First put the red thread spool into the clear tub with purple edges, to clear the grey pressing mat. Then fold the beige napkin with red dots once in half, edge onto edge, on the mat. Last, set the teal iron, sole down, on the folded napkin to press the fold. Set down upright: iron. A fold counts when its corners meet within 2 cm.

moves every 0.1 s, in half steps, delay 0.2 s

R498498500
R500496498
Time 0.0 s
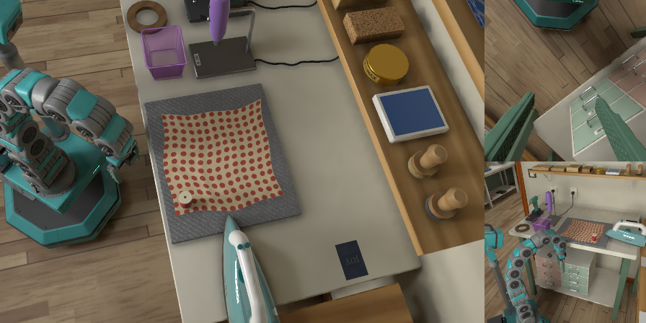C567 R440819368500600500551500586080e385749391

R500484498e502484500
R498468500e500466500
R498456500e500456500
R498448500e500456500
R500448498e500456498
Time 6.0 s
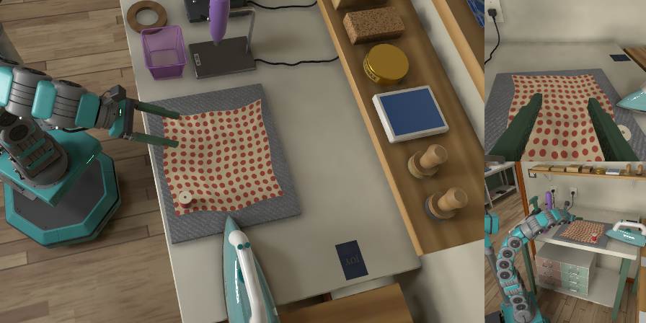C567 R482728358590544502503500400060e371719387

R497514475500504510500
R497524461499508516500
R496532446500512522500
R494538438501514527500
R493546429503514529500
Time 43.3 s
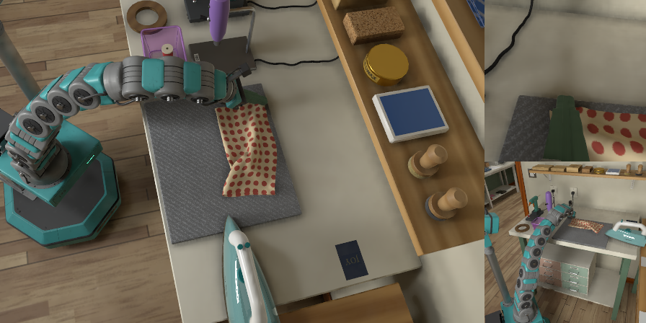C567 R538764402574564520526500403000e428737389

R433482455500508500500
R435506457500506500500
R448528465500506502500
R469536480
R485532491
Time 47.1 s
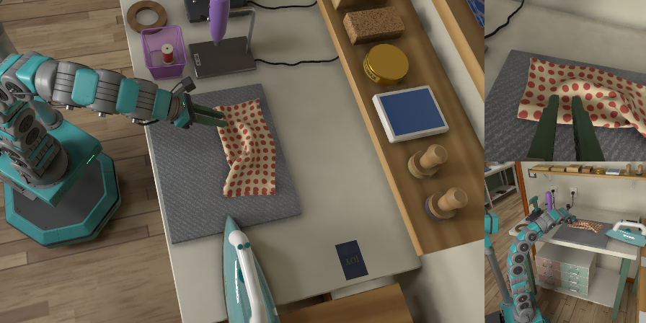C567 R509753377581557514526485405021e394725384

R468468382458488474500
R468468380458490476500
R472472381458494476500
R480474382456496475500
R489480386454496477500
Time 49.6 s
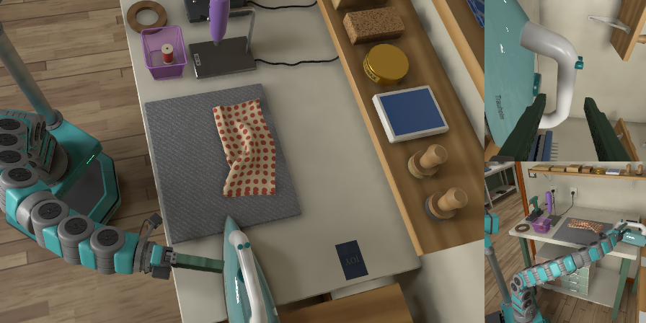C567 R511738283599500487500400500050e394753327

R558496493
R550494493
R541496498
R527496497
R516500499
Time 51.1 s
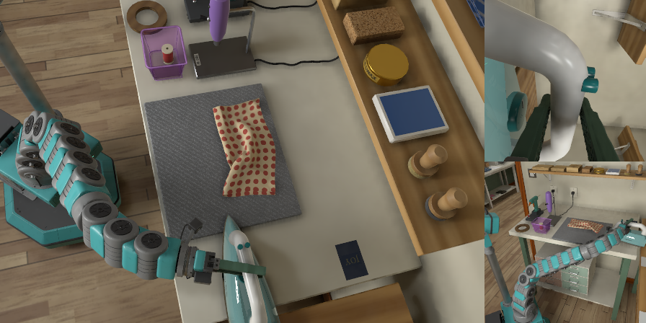C567 R532738280599500486500400500031e424761332

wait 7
R497494504
hold
hold
hold
R496486501
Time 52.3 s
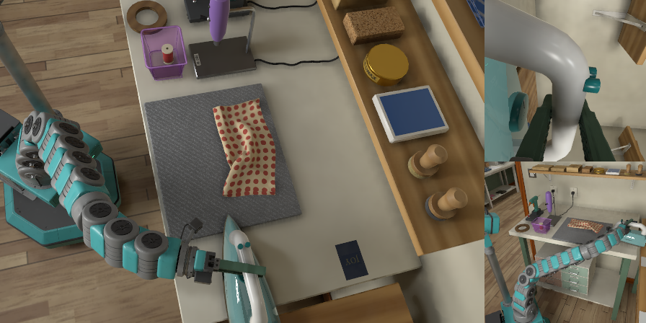C567 R532738281599500487500400499029e424761332

R496476501498500500500
R496458501496500497500
R497448504496500497500
R497444514496502497500
R494444529494502497500
R495456548e490472533
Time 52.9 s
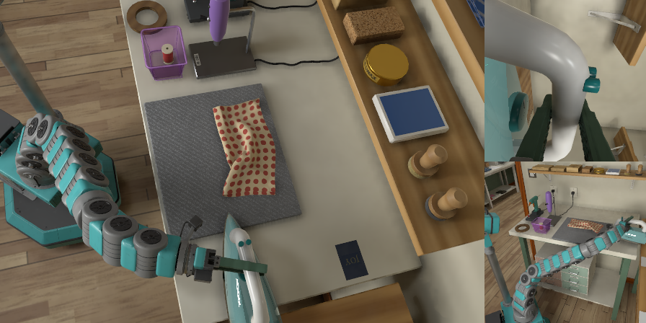C567 R532732281599500487500400501029e426760331

R495474556e476468540
R497488560e466468538
R495492560500502502500e460464529
R495498558e463472525
R497498560e470476521
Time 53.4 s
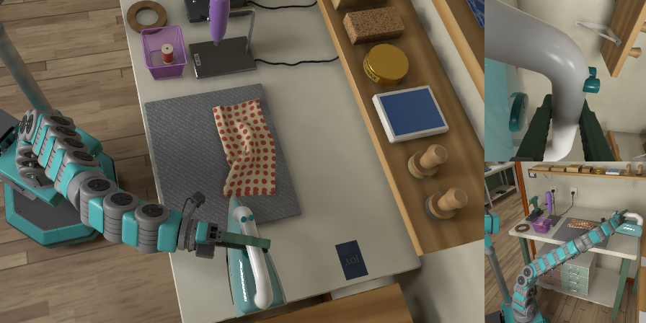C567 R532723293599497486497400504029e420751339

R499498569502500502500
R495494577500502502500
R495494591
R496494597502502502500
R497496601
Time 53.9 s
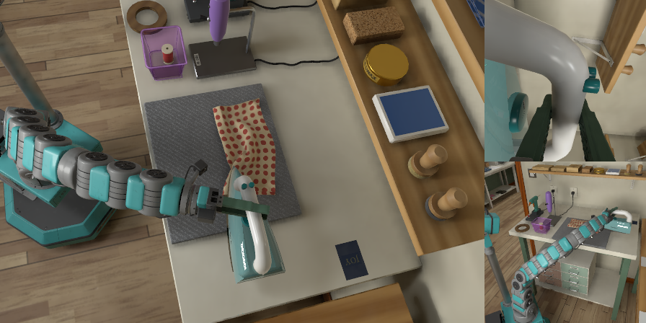C567 R532723312599497483498400504029e409742346

R499498602499500504500
R497494599498502502500
R496496603500502502500
R497494599
R497500591500500502500
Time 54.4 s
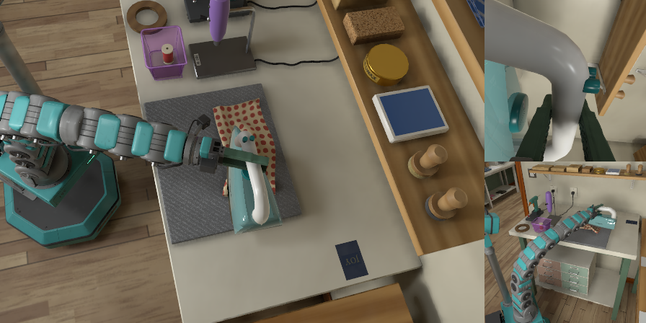C567 R533724339598498481499400504029e404733367

R498508573498502502500
R500518553
R500526533500500500500
R497532514
R497530504
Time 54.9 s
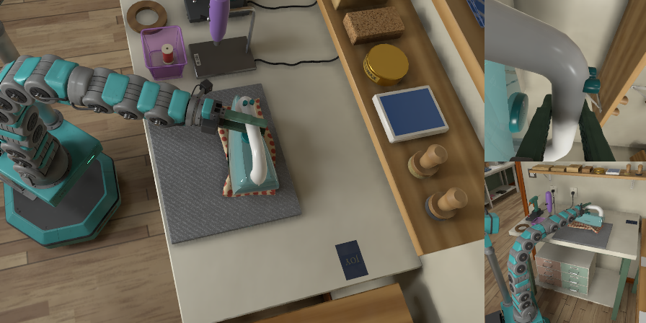C567 R533727362598498478499400504029e404731390

R496522499
R496510499
R496504497
R498506498500500500521
hold
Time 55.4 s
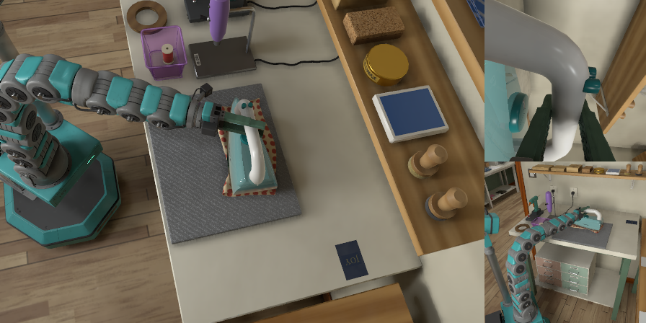C567 R533735364598498479499400504029e404733391

hold
hold
hold
hold
hold
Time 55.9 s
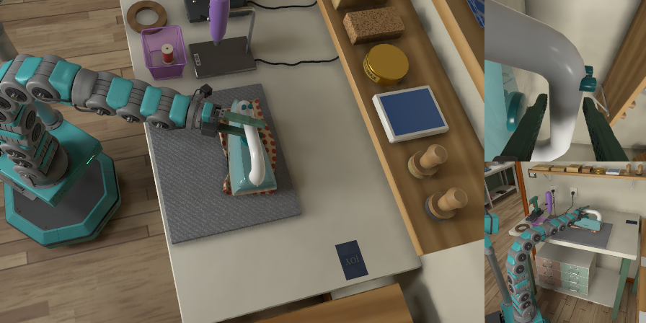C567 R533735364598498479499400505050e404734390

hold
hold
hold
R497500495
hold
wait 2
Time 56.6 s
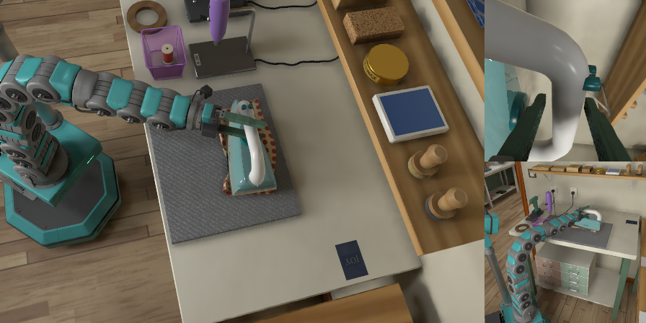C567 R533736363598498479499400504050e404734390

R490498500
R481498502
R468496506
R456494508
R441494511
R430498515
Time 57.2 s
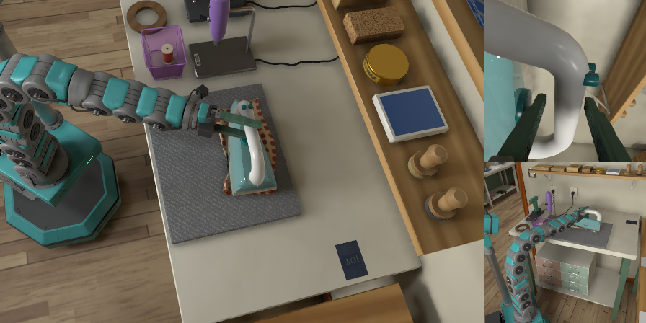C567 R529736364598498479499400504050e401733390

R420498515
R416496514
R420498515
R432496513
R452498507
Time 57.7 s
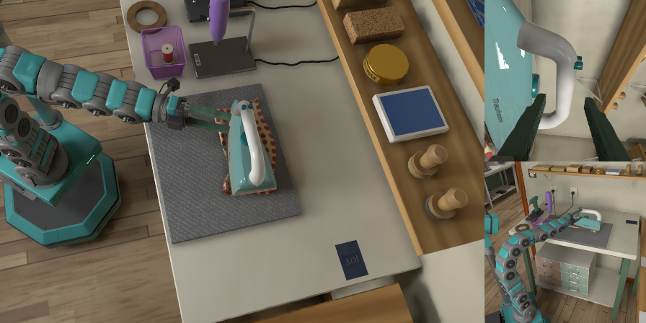C567 R510736368598497479498400505050e382731394

R471500503
R486498499
R494496499
hold
hold
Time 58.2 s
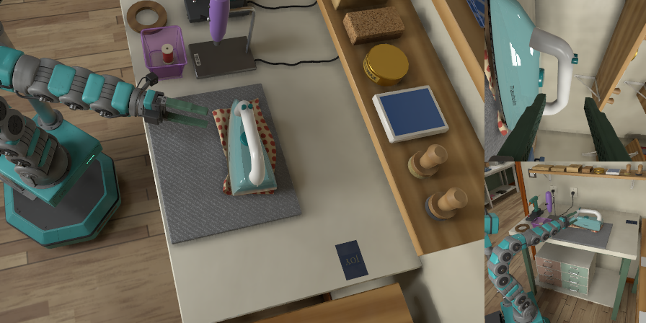C567 R499736371598498479499400504050e370731397

hold
hold
hold
hold
hold
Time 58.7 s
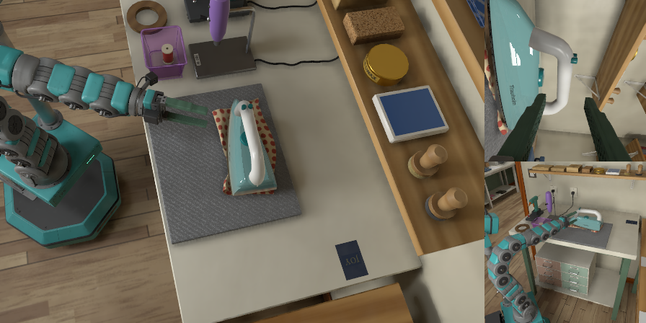C567 R498736371598498479499400504050e370731397

hold
hold
hold
hold
hold
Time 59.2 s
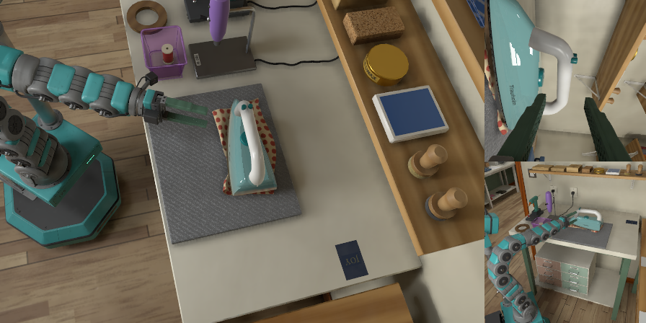C567 R498736371598498479499400504050e370731397

done
